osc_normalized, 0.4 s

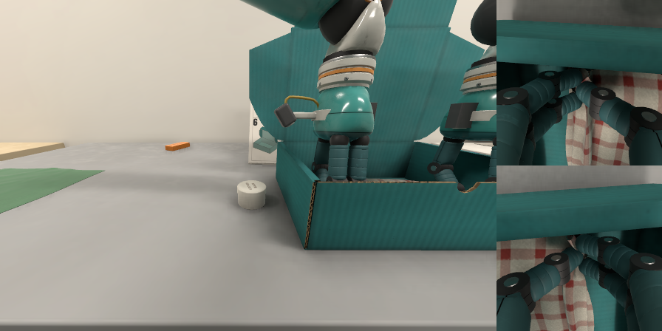R 399 -309 27, -10 0 -100, -100 1 10, 0, tips 0 -5 145, 12 5 146, -12 6 147. L 399 -116 27, -10 1 -99, 99 -1 -10, 0, tips 0 6 145, 12 -6 147, -12 -4 146. Base. Head 0 19. Camera 189 0 152, 95 0 -33, 0 -100 0

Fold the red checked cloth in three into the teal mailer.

[0.000, 0.000, 0.000, 0.000, 0.000, 0.000, 0.64, 0.000, -0.092, 0.017, 0.000, 0.074, 0.012, 0.000, 0.074, 0.012, 0.000, 0.000, 0.000, 0.000, 0.000, 0.000, 0.63, 0.000, 0.088, 0.021, 0.000, -0.074, 0.015, 0.000, -0.073, 0.015, 0.000, 0.000, 0.000, 0.000, 0.000]
